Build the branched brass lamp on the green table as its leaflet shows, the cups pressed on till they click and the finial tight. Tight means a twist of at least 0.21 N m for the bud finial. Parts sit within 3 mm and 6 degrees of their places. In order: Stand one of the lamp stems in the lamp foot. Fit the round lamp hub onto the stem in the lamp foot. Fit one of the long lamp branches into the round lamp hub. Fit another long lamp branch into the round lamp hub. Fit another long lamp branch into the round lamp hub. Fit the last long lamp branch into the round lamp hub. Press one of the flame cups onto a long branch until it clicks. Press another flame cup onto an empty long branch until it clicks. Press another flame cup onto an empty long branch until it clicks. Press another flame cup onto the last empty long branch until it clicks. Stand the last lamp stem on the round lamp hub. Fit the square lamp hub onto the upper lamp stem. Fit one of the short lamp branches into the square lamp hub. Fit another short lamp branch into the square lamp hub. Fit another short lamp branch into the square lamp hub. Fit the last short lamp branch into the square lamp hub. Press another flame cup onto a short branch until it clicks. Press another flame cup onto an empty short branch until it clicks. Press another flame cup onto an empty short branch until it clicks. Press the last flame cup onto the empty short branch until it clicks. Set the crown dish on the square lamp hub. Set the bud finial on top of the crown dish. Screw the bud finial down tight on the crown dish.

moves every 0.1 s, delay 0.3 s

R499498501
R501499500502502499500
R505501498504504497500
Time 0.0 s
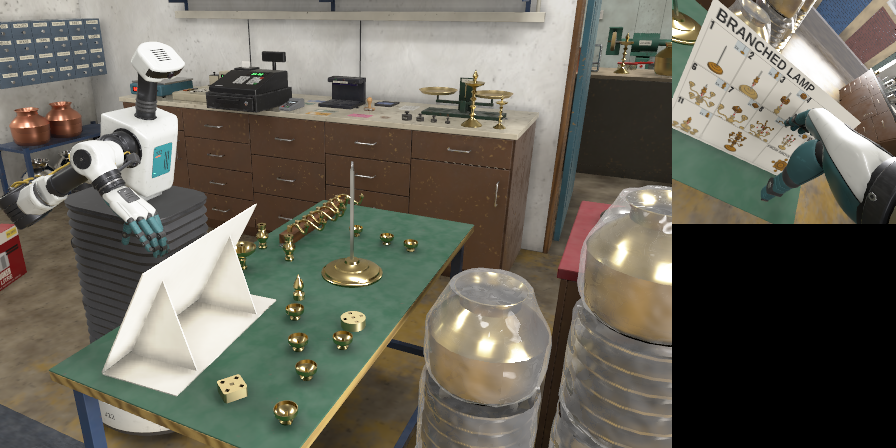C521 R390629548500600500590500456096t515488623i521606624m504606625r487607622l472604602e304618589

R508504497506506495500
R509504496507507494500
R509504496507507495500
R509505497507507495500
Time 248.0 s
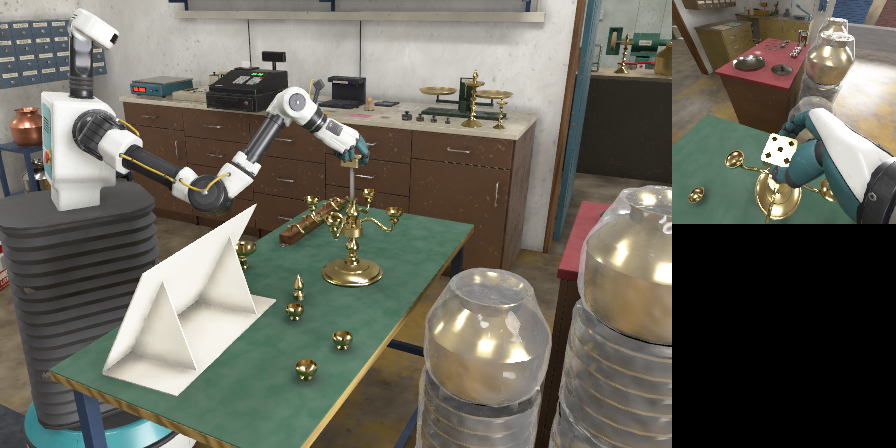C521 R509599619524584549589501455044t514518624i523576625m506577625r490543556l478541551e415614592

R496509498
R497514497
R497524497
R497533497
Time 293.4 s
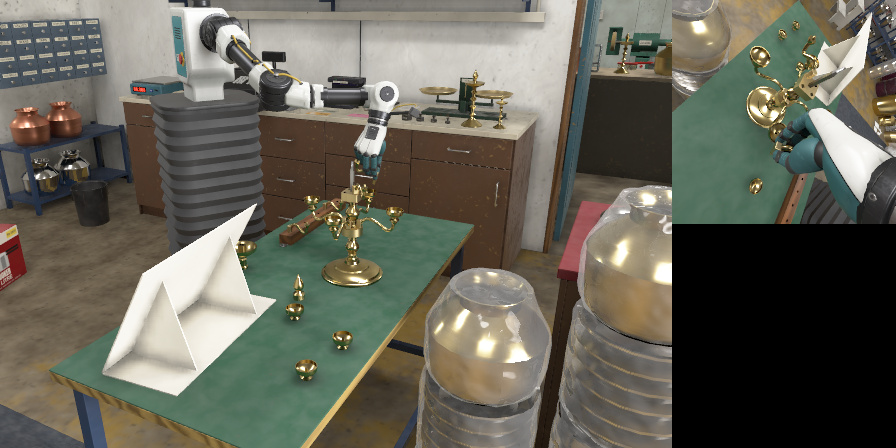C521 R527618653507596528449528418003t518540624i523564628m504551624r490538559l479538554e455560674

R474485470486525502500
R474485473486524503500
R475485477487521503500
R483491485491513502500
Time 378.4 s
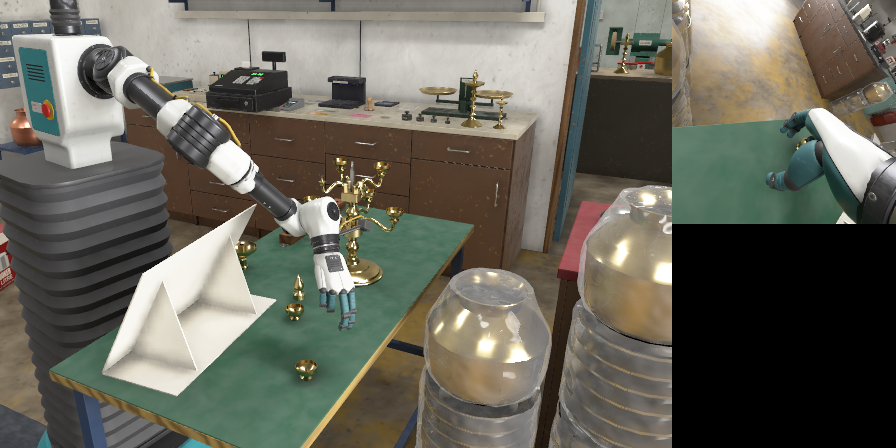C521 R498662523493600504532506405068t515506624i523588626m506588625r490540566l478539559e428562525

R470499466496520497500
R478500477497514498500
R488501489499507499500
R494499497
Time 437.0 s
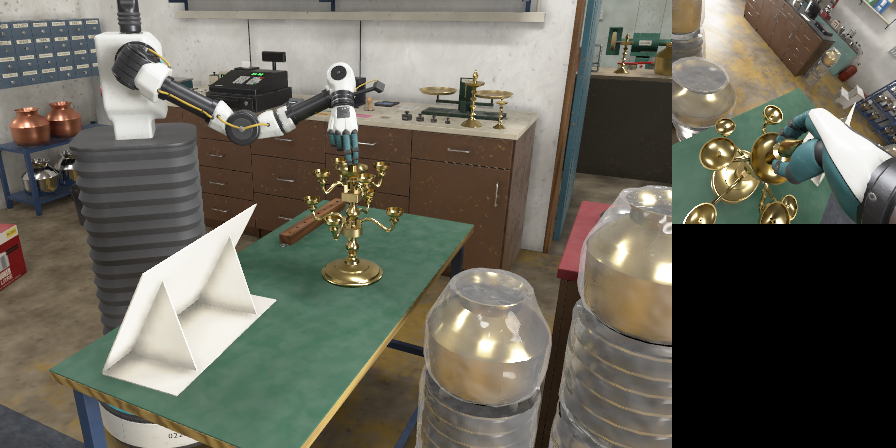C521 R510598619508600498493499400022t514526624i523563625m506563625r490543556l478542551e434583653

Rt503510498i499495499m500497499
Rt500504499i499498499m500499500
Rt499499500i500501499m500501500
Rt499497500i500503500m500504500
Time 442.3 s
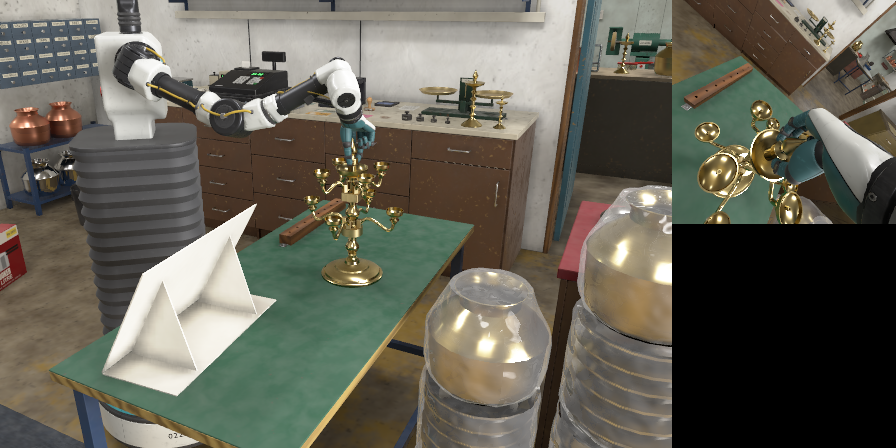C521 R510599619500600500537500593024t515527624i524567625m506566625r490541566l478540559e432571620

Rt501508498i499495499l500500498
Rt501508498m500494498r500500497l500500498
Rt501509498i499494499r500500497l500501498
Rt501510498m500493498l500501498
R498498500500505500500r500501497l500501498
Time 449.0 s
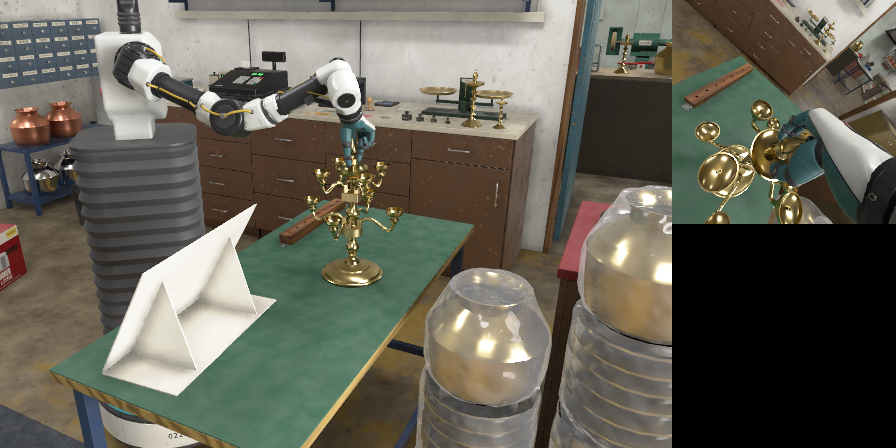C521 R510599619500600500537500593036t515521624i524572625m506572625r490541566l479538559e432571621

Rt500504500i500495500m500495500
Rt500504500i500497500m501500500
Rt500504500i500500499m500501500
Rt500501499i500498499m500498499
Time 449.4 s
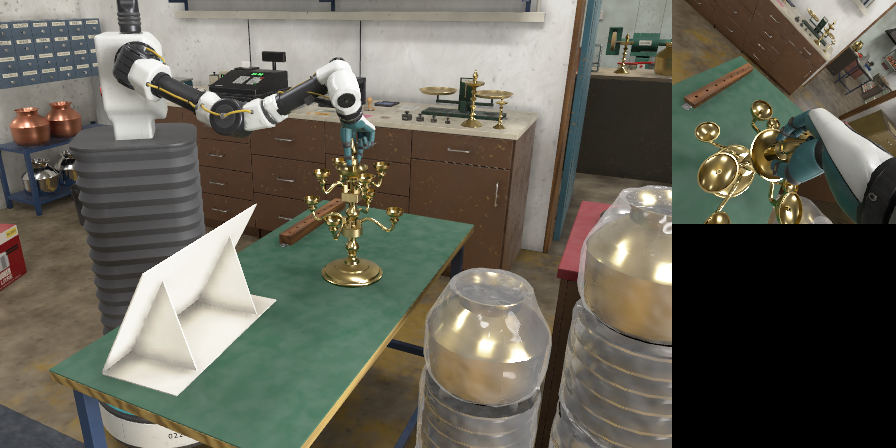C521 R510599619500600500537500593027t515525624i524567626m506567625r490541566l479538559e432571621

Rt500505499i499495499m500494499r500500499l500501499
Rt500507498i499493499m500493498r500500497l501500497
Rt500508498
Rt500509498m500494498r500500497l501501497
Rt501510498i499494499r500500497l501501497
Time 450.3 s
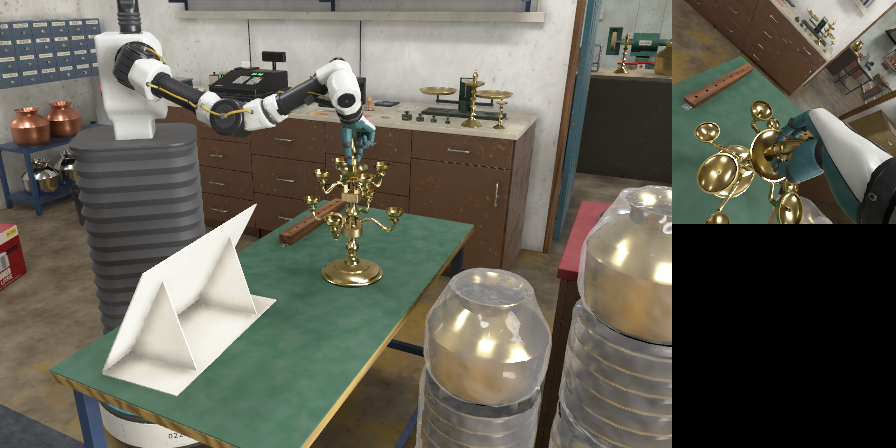C521 R510599619500600500537500593022t515528624i524565626m507565626r490541561l479540555e432571620

R498498500499536500500r500501497l500501498
R498498500500543500500
R498498500500548499500
R498498500500551500500
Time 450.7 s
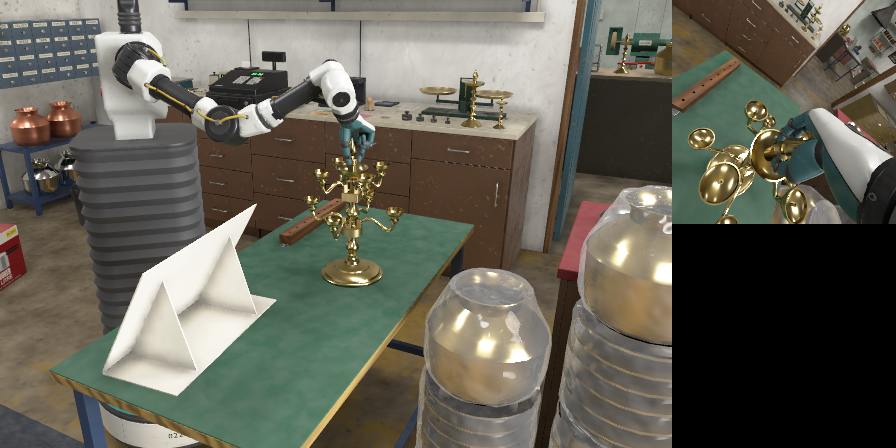C521 R510599619499600500559501581022t516528624i524565625m506565625r490540558l479540553e425580616

R498498500500552500500t500510498r499501499l500501499
R499498501499552500500
R499498501499552500500
R498498500499551500500
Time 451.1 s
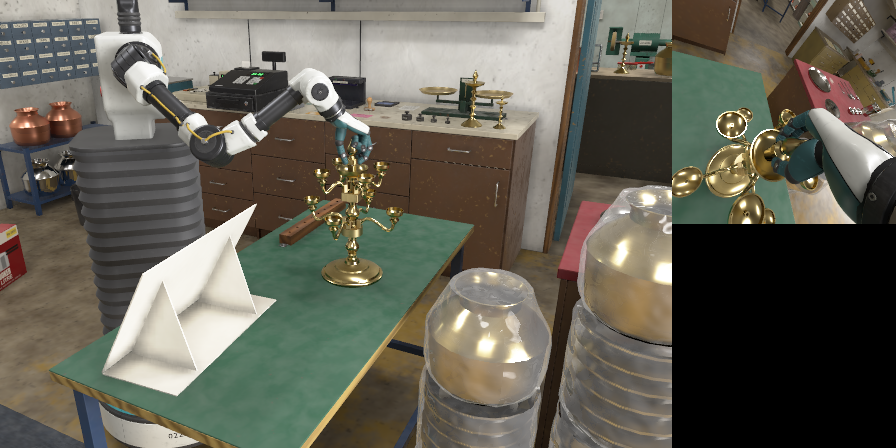C521 R510599619499600501595500532022t516528624i524565625m506565625r490541557l479541551e418589615

R498498500499552500500
R498498500499551501500
R498498500499551501500
R498498500498550501500m500495498r500501500
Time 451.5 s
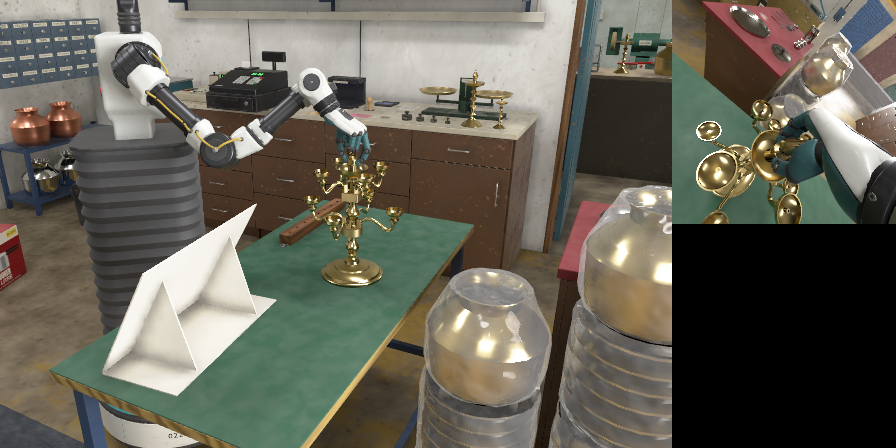C521 R510599619500600501591501458022t516528624i524565625m506565625r490542556l478542550e421595632

R498498500498548500500
R498497500499541500500
R498497500499531500500
R498498500499520500500
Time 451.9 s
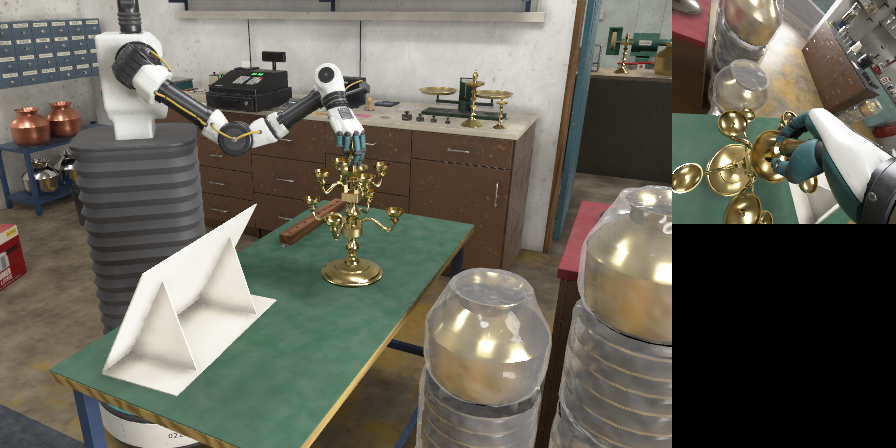C521 R510599619500600501538501407022t516527624i524564625m506564625r490542556l478542550e430589648

R497498500500509500500
hold
hold
Rt500509498i499497499m500496499
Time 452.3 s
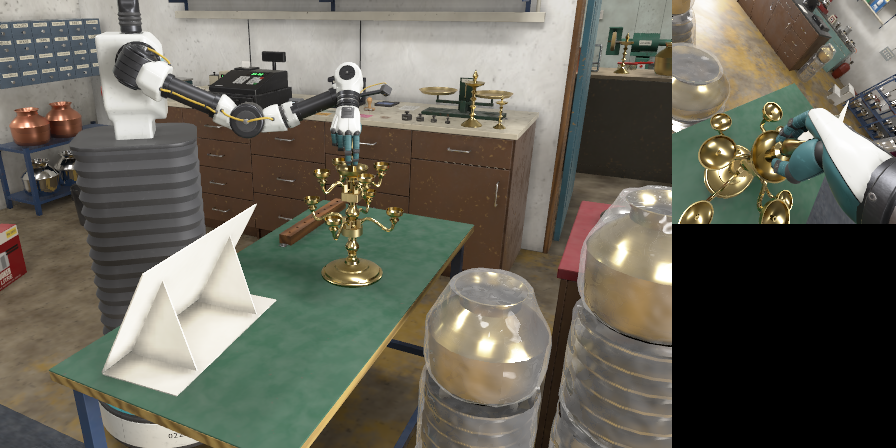C521 R510599619500600500489500401022t515527624i524564625m506564625r490543556l478542550e437577653

Rt500503500i500499500m500499500
R498498500t500499500i500501500m500501500
Rt500497500i500503500m500503500
Rt500495500i500505500m500505500
Rt499490499i500512500m500510500r500499502l501498502
R499498501i500510500m500509500r500498506l500498505
Rt500496500i500506500r500499504l500499504
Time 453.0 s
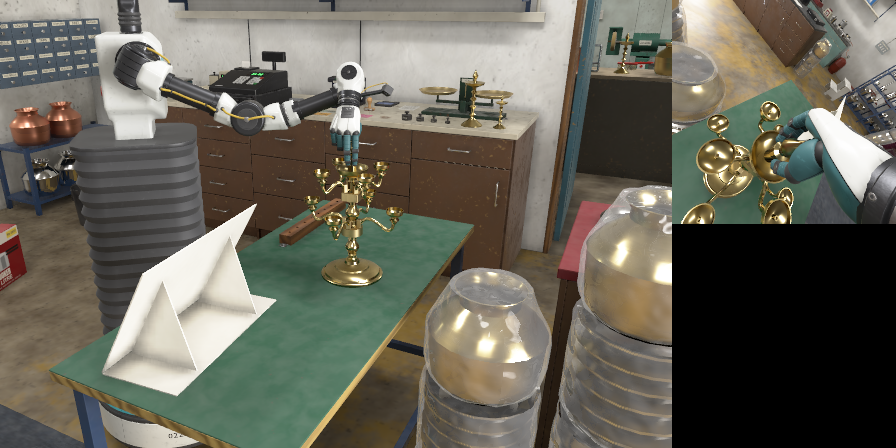C521 R510599619500600500488500401026t516525625i524565625m506566625r490543556l478542550e437577653

Rr500499503l500499506
Rr500500502
Rl501499504
Rr500500502
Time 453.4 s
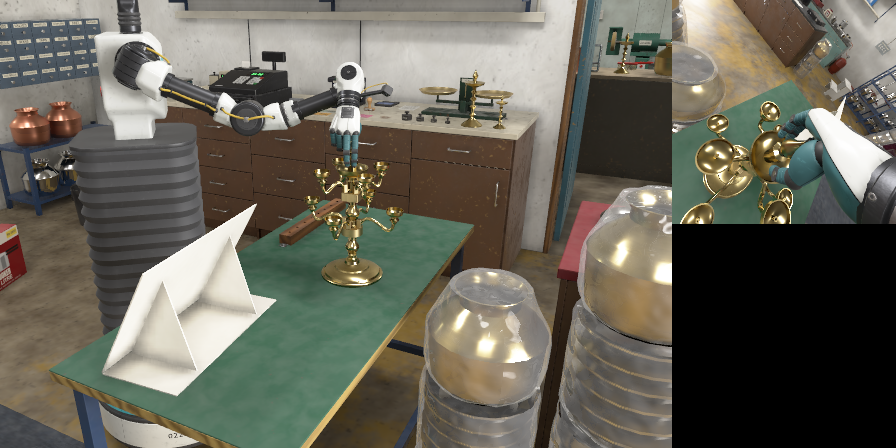C521 R509599619500600500488500401045t515516624i524576625m506576625r490541561l478540554e437577653

R498498501500498500500r500500502
R499498501500491500500r500500502
R499498500500481500500r500500502
R498498500500469499500
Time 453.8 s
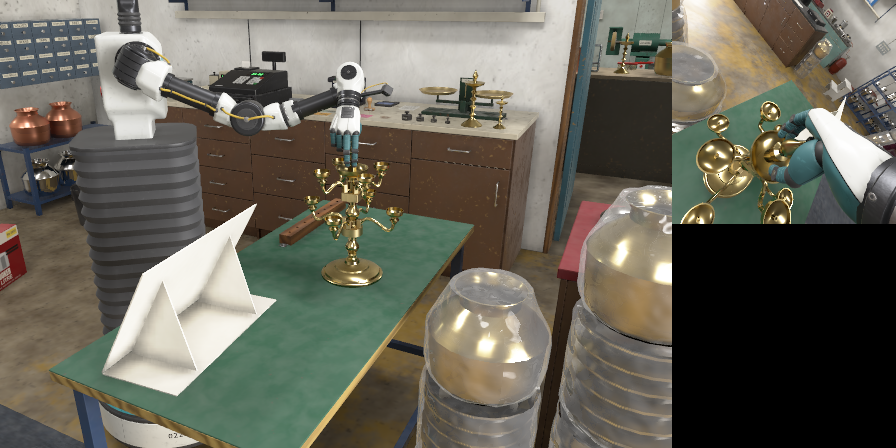C521 R510599619500600500489500401044t515517625i524576625m506576625r490541563l479539559e437577653

R498498501500459499500r500499501
R498498501500453500500
R499498500500450500500
R499499500500450500500
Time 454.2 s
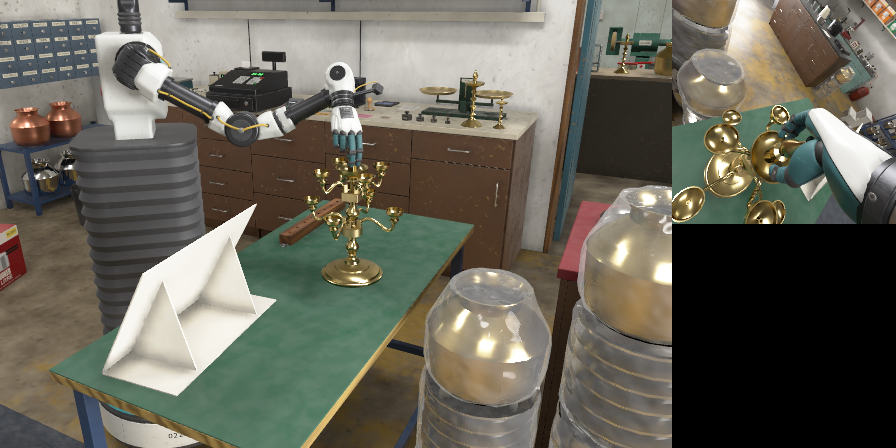C521 R510599619500600500531500405044t515517625i524576625m506576625r490541565l479539559e431588649

R499498501500449500500
R499498501501449500500
R498498501501448500500
R498498501501448499500
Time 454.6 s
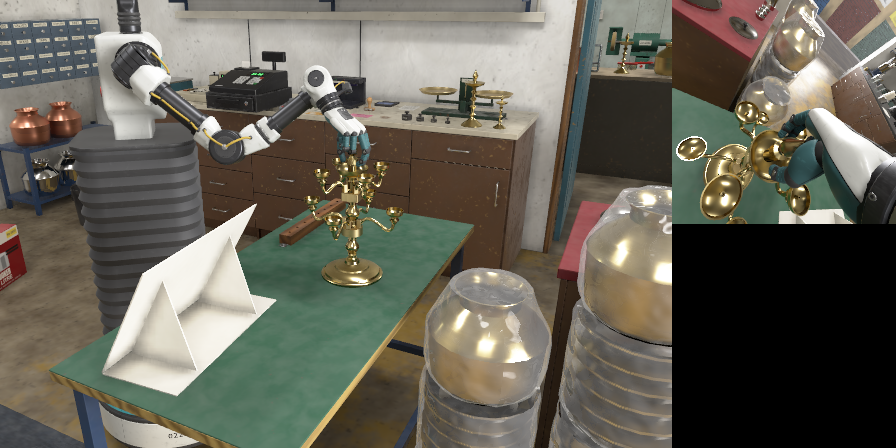C521 R510599619499600499587500452044t515517625i524576625m506576625r490540566l479539559e422595635

R499497501502449499500
R499498501502450500500
R499497501501451500500
R499497500501453500500
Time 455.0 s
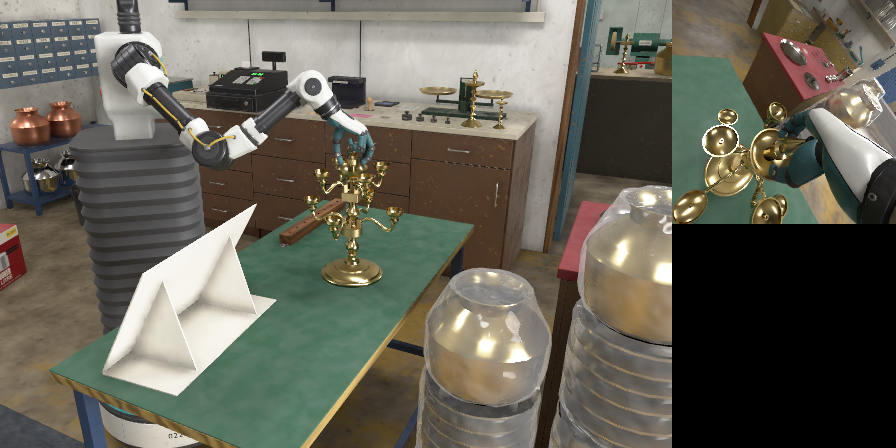C521 R509599619500600499597501526044t515517625i524576625m506576625r490540566l479539559e418590617

R499498500501457500500
R499498501501465500500
R498497502500474500500
R498497501500486500500
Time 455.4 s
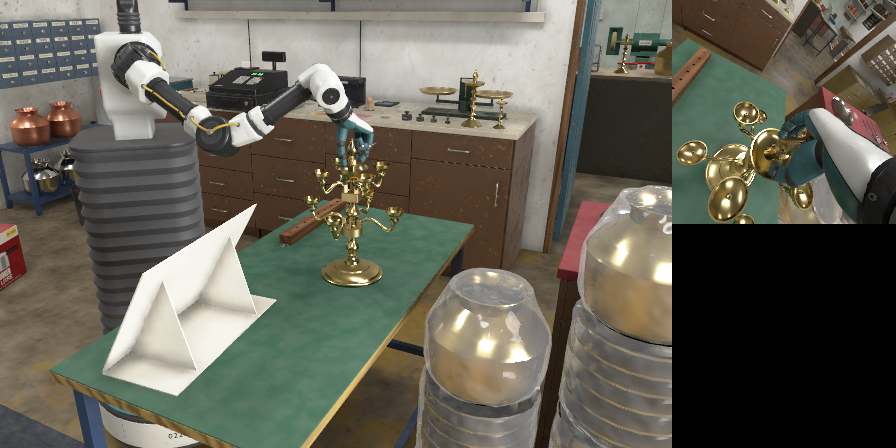C521 R510599619500600500564500577044t515517625i524576625m506576625r490540566l479539559e423582615

R498498501500495500500
hold
hold
R498498501t500506500i500495500m500495500
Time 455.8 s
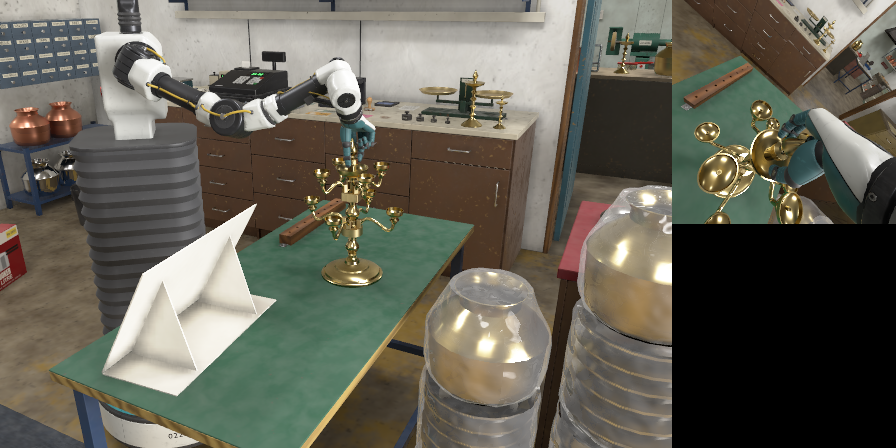C521 R510599619500600500537500593044t515517625i524576625m506576625r490540566l479539559e432571620

hold
Ri500495500
Rt500505500i500495500m500495500
Rt500505500i500495500
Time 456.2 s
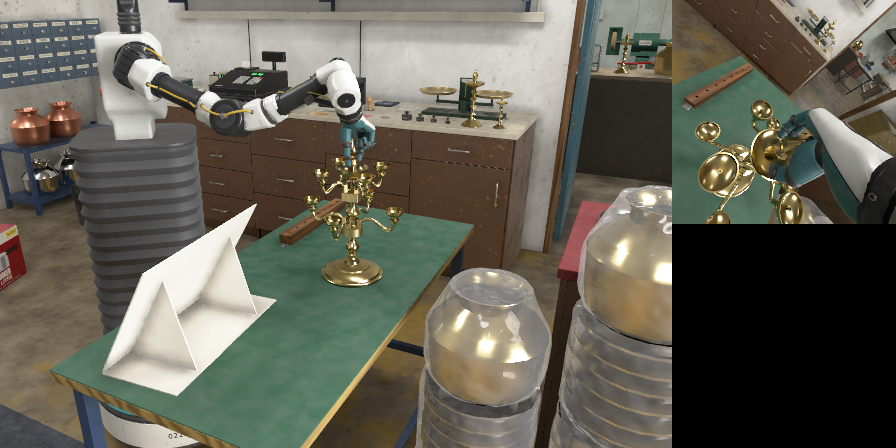C521 R510599619500600500537500593040t515519625i524574625m506574625r490540566l479539559e432571621

Ri500495500m501495500
Rt500505500i500495500m501495500
Rt500505500i499500500m500495500
Rt500502500i500501500m500501500
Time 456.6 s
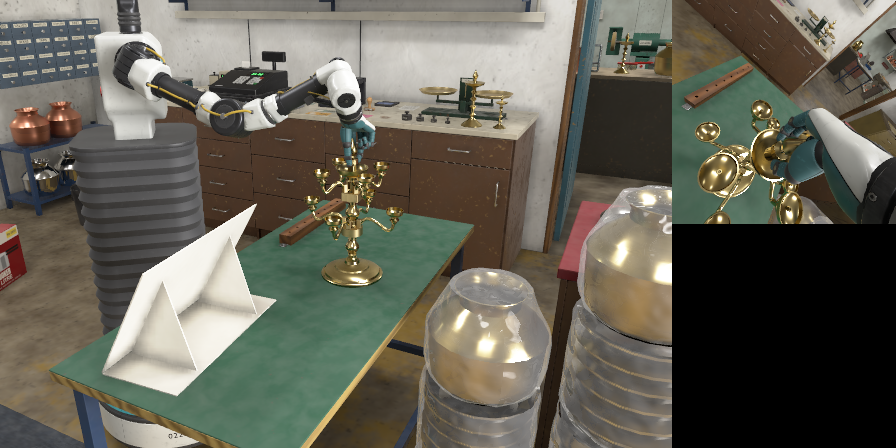C521 R510599619500600500537500593028t515525625i524568625m506568625r490540566l479539559e432571621

Rt500505498i499496499m500498499
Rt500509497i499493498m500496498r500501498l500501498
Rr500500497l501500497
Rt500507498m500495498
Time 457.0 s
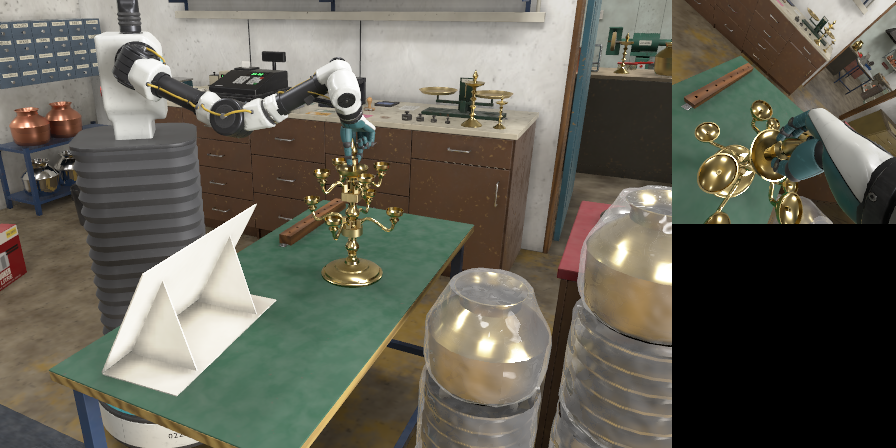C521 R510599619500600500537500593025t515528625i524568626m506567626r490540566l479539559e432571621

Rr500500497l501500497
Rt501508498r500500497
Rl500500498
R498497500500505500500r500500497l500500498
R498497500500514500500t500509498l500500498
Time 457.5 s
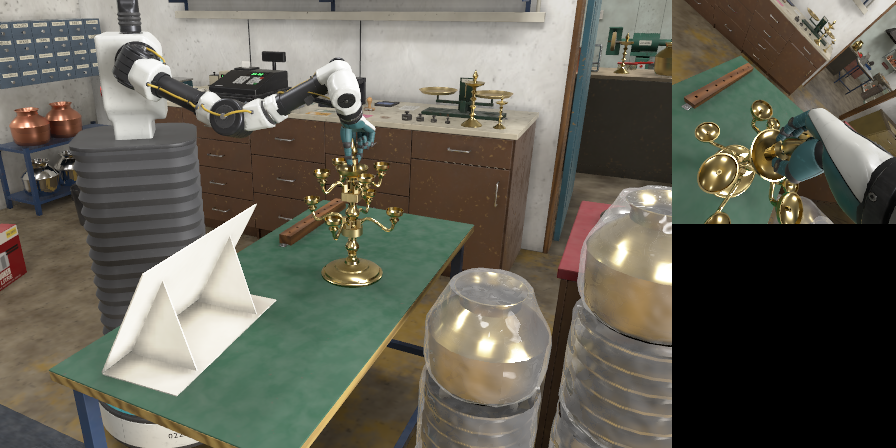C521 R510599619500600500537500593023t515529624i524566625m507566625r490540562l479539556e432571621

R498498500500525500500i499493499m499495499r500501497l500501498
R498498501499535500500t501511497m499495498
R498498501499543500500t502511497l500501499
R498498501500547499500i499492498m500495498r499501499l500501499
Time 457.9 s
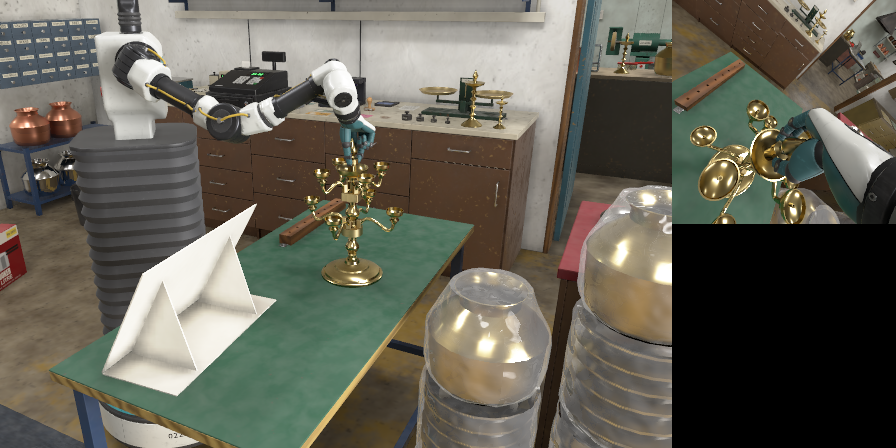C521 R510599619499600500554500584022t514529624i524566625m506566625r490540558l479539553e427577617

R498498501500550499500
R499498501500551500500
R499498501500551500500r500501499l500501499
R499498501500552500500
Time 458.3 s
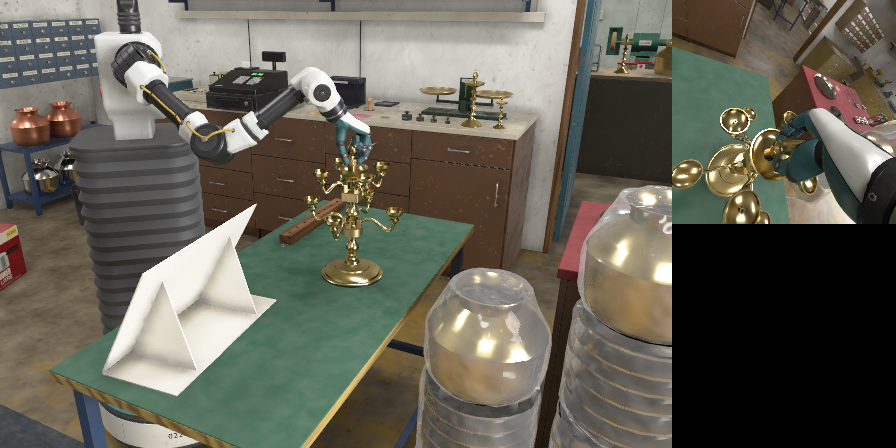C521 R509599619500600500591500540021t514530624i524567626m506565625r490541557l478541552e419586614

R499498501499552501500
R499498501499551501500
R499498501499552501500
R499498500499552501500
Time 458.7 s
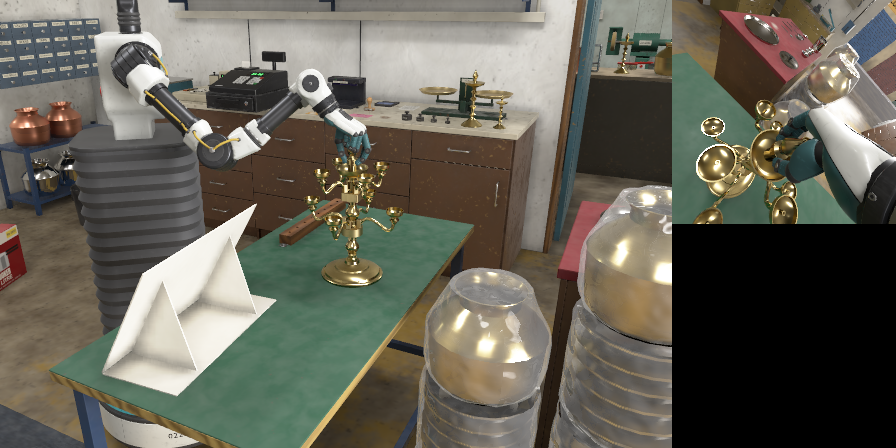C521 R509599619500600501594500467021t514529624i524566626m506564624r490542556l478542551e419595627

R499498500499550501500t503512497m500498499r500501500
R499498500499548501500
R499498500499541501500
R499498500499532501500
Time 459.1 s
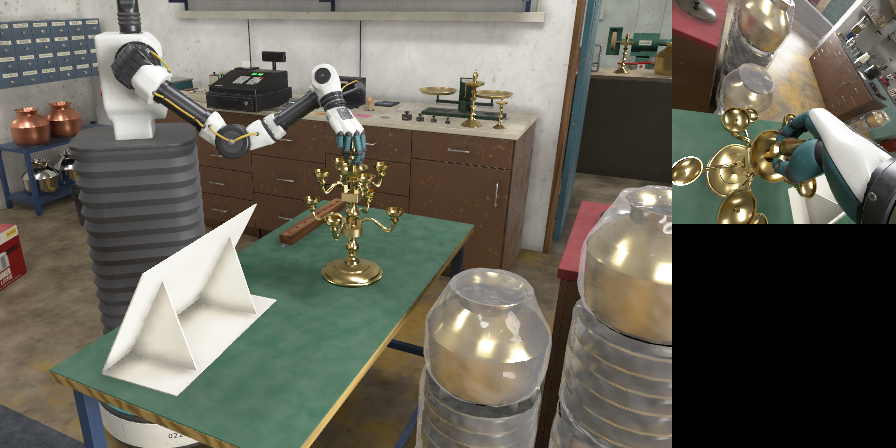C521 R509599619500600501538501407021t514528624i524565625m506564624r490542556l478542551e430589648

R499498500500520500500
R498498500500509500500
hold
R499498499t505512497m500498500
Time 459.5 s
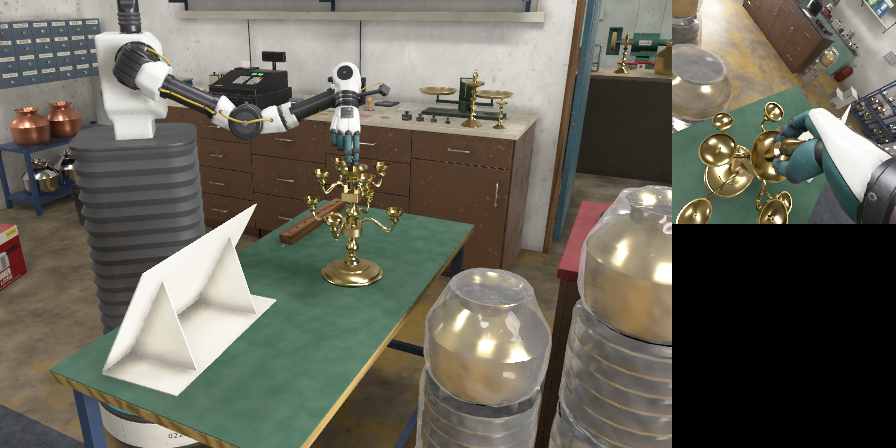C521 R510599620500600500493500400021t514528624i524565625m506564624r490543556l478542551e435580653

hold
hold
Rt502506499i499497499m500499500
Rt499500500i500499500m500500499
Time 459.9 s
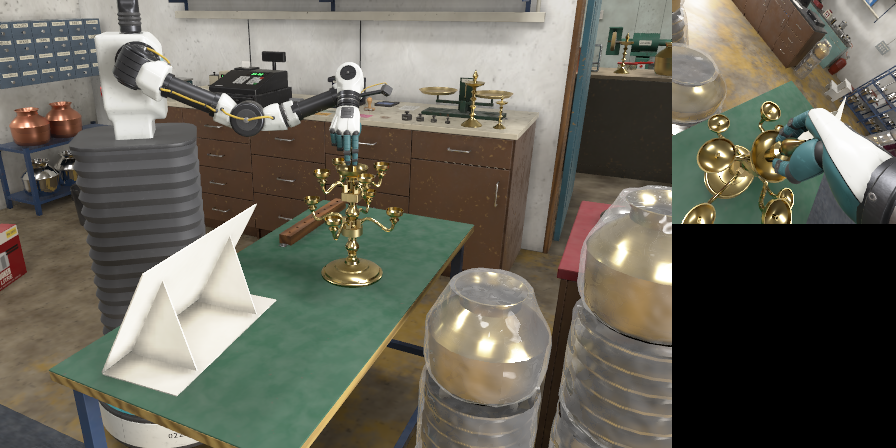C521 R510599620500600500488500401022t514528624i524565625m506564624r490543556l478542551e437577653

Rt499498500i500502500m500503500
Rt500496500i500505500m500505500
Rt501491500i500512500m500511501r500499502l500499501
Rt502491500i500510500r500500504l501497503
Rt502494500r500499504l501498505
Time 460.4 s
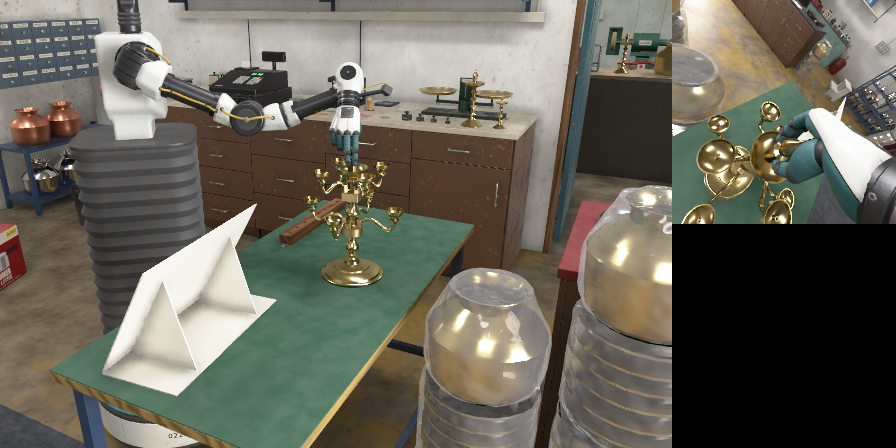C521 R510599619500600500488500401026t513525624i524565625m506565624r490543556l478542551e437577653

Rt501498500m500503500r500497504
Rt500501500r500497504l500500502
Rt500501500r500498504l500501503
Rr500500502
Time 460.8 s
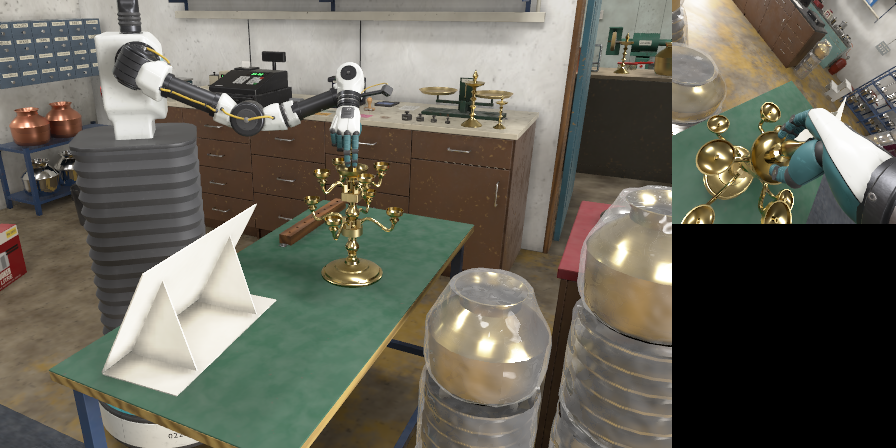C521 R510599619500600500489500401044t515517624i524576625m506575625r490542559l479539554e437577653

R498498501r500500502l500500503
R498498501500495500500
R498498501500486500500r500500502
R499498501500475500500r500501501
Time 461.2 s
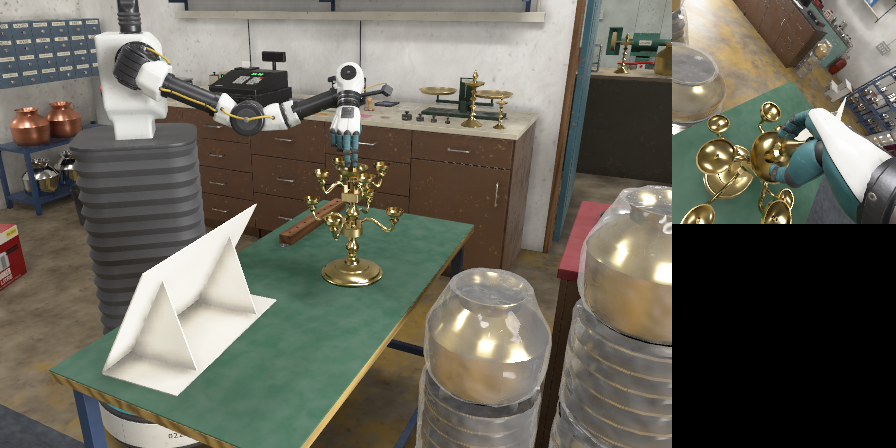C521 R510599619500600500489500401044t515517624i524576625m506576625r490539564l478540557e437577653

R499498501500464500500l501500501
R498498500500456500500
R498498500500451500500
R498498501501449500500
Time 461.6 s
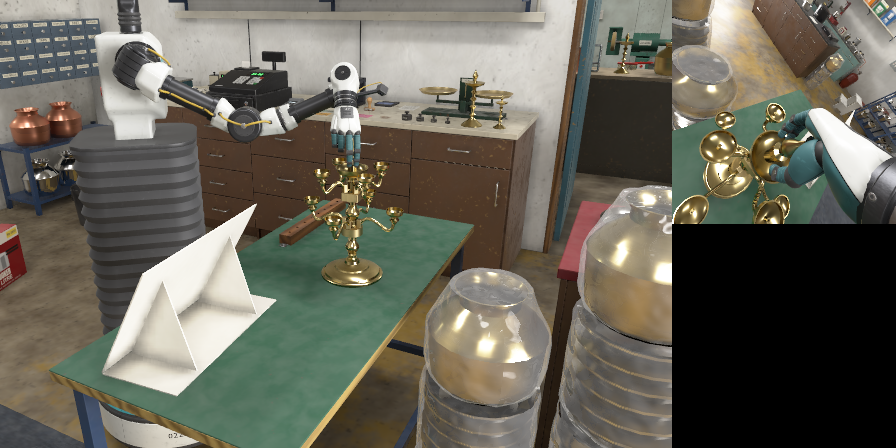C521 R510599619500600500509500400044t515517624i524576625m506576625r490540566l478539559e434583652

R499498501501449500500
R499498501500449499500
R499498501501448499500
R499498501501448500500
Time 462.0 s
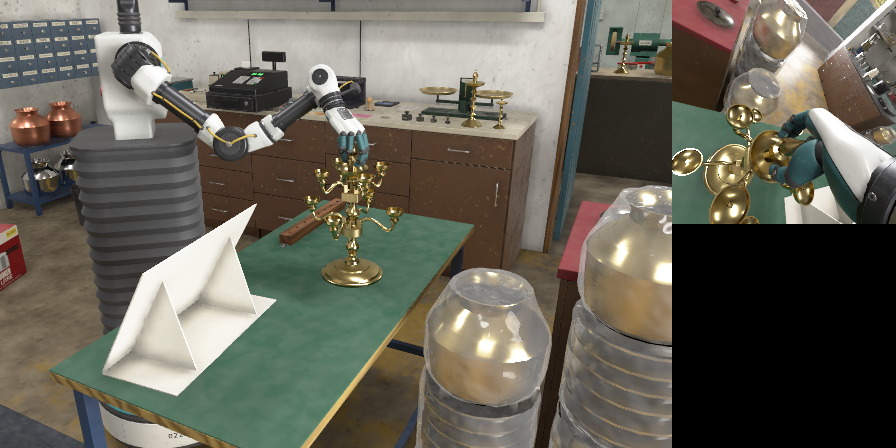C521 R509599619499600500577501436044t515517624i524576625m506576625r490540566l479539560e423595637

R499498501501449500500
R498498501501449500500
R499497500501450500500
R499497500502452500500
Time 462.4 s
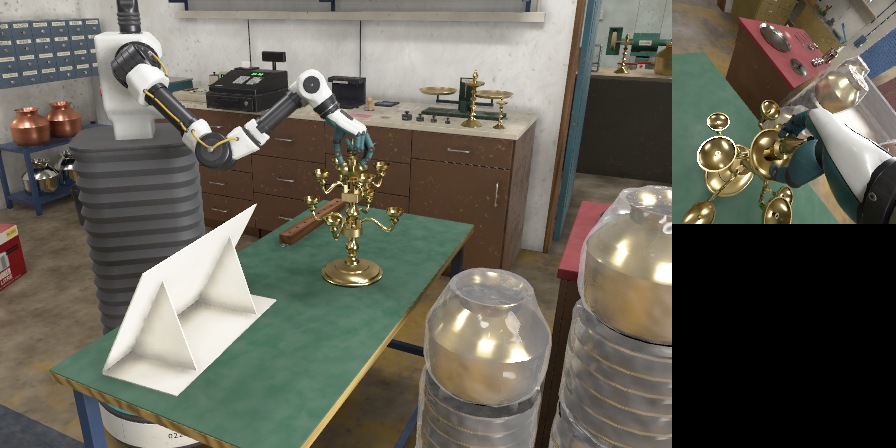C521 R510599619499600499600500497044t515517624i524576625m506576625r490540566l479539560e418593622

R499498501502454500500
R499497501501460500500
R499497501500469500500
R498497501500480500500
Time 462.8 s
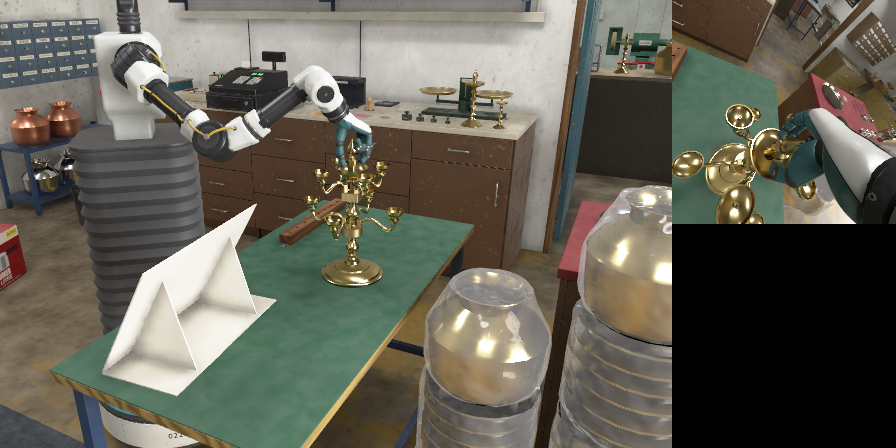C521 R510599619499600499576501565044t515517624i524576625m506576625r490540566l479539560e422583615

R497498501500491499500
hold
hold
hold
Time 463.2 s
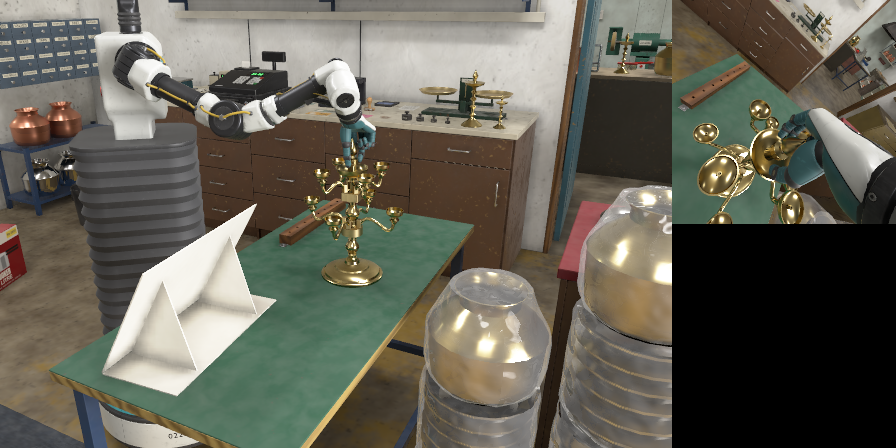C521 R510599619499600500538500593044t515517624i524576625m506576625r490540566l479539560e432571620

Rt500505500i500495500m500495500
hold
Rt500505500i500495500
Rt500504500i500495500m500496500
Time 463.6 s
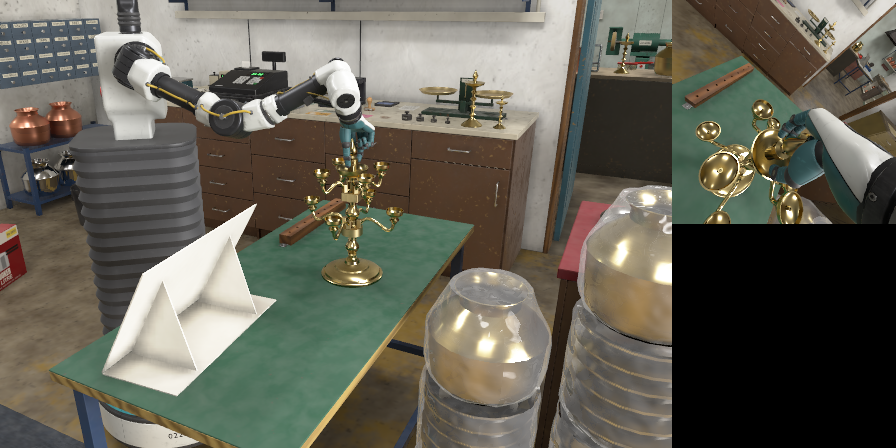C521 R510599619500600500536500593044t515517624i524576625m506576625r490540566l479539560e432571620

Rt500504500i500495500m500496500
Rt500504500i500495500m500496500
Rt500505500i500495500m500496500
Rt500505500i500497500m500496500
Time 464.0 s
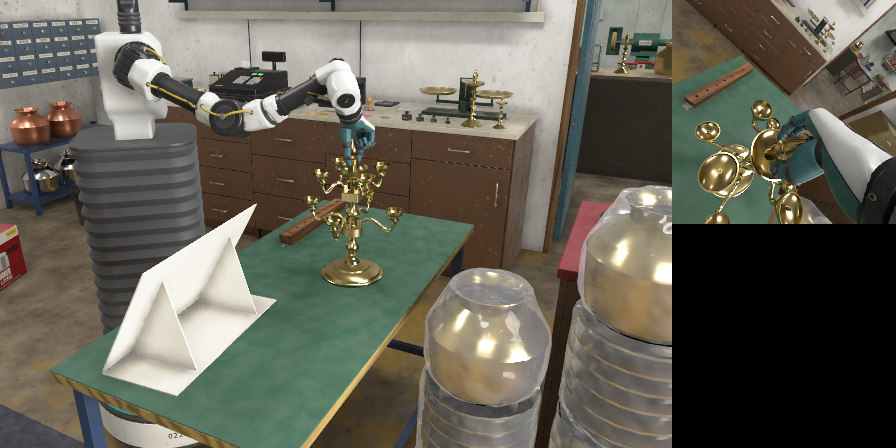C521 R510599619500600500536500593032t515523624i524569625m506570625r490540566l479539560e432571620

Rt500505500i500500499m500498500
Rt500503499i500497499
Rt500507498i499495499m500497499r500500498l500500498
Rt501511497i499492499m500494498r500500497
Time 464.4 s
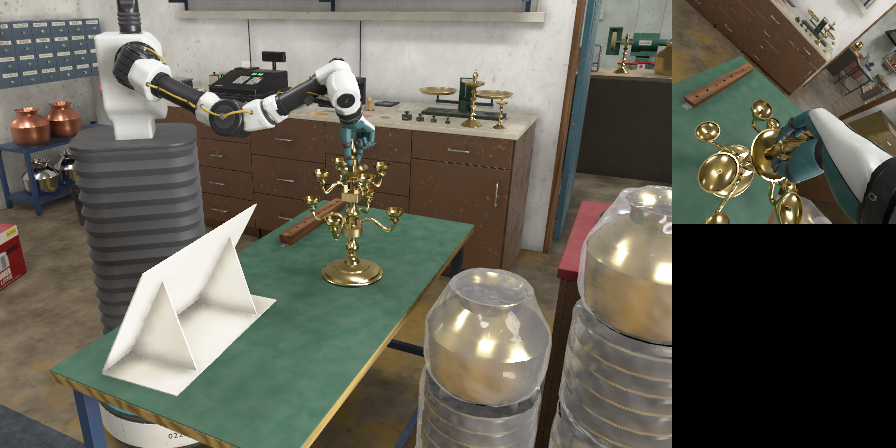C521 R510599619500600500536500593024t515527625i524566626m506567625r490540566l479539560e432571620

Rt501511497l501500497
Rt501512497i499492498m500493498r500500497
Rr500500497l501500498
Rm500494498l500500498
R498498500500505500500r500500497l500500498
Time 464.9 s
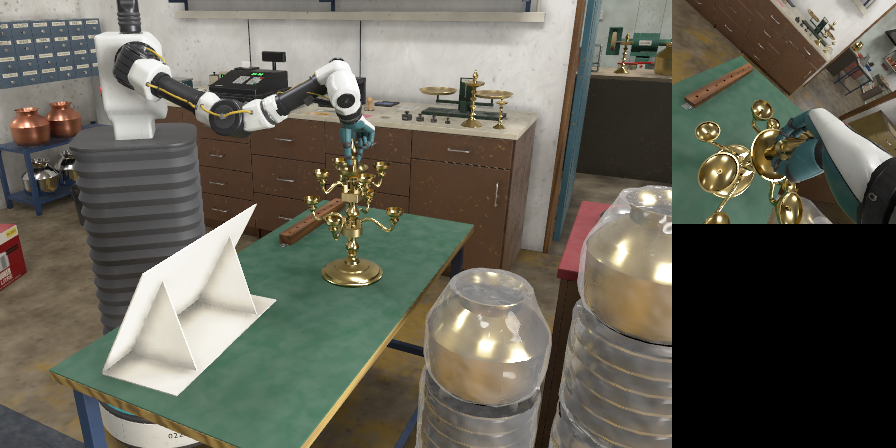C521 R510599619500600500536500593022t515529624i524565626m506566625r490540563l479540557e432571620

R498498500500514500500
R498498500499526500500r500500497l500500498
R498498500499536500500
R498498500500543500500r500501498l500501498
R499498500500547500500
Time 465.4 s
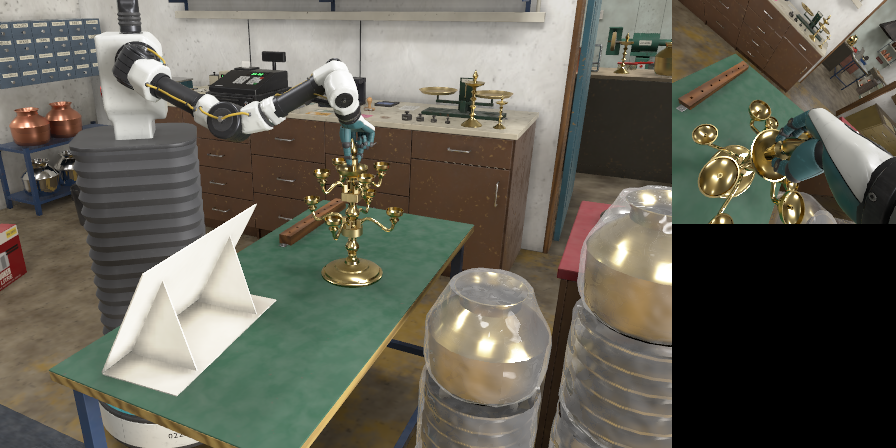C521 R510599619500600501545500589022t515529624i524565626m506566625r491540560l479540555e429574619

R499498500500550500500
R499498501500552500500r499501499l500501499
R499498500499551500500
R499498500499551500500
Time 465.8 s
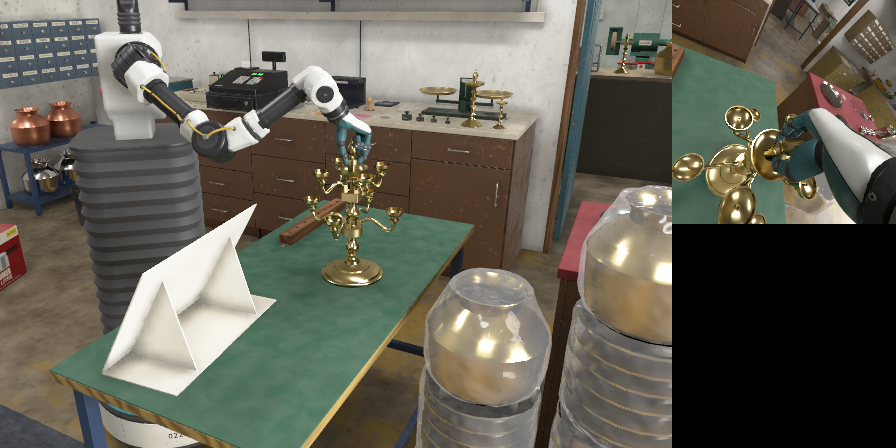C521 R510599619499600500591501541022t516529624i524565626m506566625r491541557l479541552e418589615

R499498500499552500500r500502499l500501499
R499498500499552500500
R498498499499551501500
R498498499499551501500
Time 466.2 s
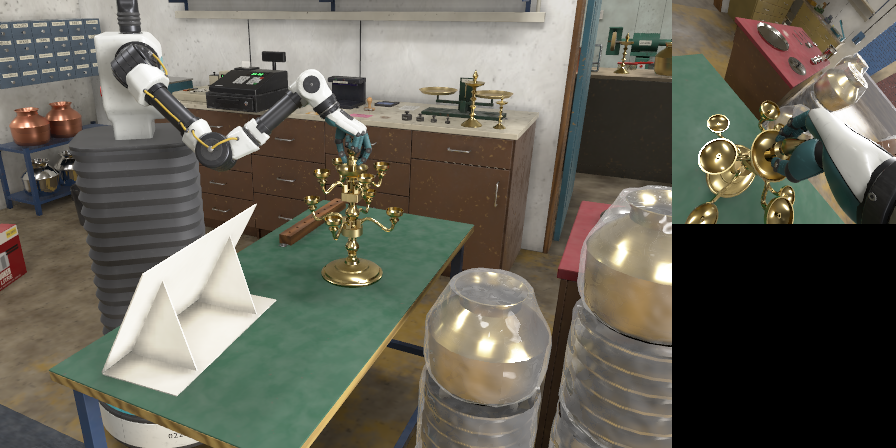C521 R510599620500600501594501466022t516528624i524565625m506565625r490541557l478541552e421595632

R498498499498550501500
R498498500498548500500
R498498500499540500500
R498498499499531500500
